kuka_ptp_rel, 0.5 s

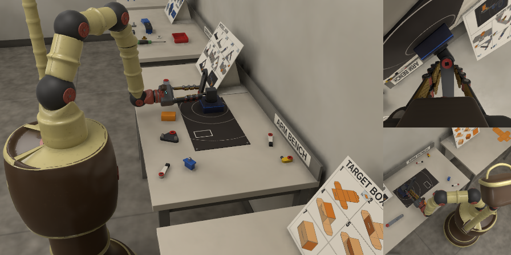R joints -50 32 52 86 -129 85 27, 602 352 101, 100 0 1, 0 83 55, 37. Torso joints 220. Base. Camera 249 -1201 901, 17 83 -53, 98 -21 0

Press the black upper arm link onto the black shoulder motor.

PTP_REL {A1 1.17, A2 0.49, A3 -0.29, A4 -0.69, A5 -1.59, A6 -0.52, A7 -0.21}
GRIP(0.4)
